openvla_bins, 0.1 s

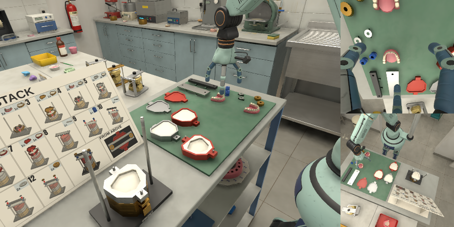R 217 -125 873, 5 85 53, -96 19 -20, 135, tips 0 -75 147, 65 37 147, -65 38 147. Base. Camera 476, -5 -84 -53

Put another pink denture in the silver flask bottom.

131 134 136 127 126 126 241 128 128 128 128 128 128 128 128 128 128 128 128
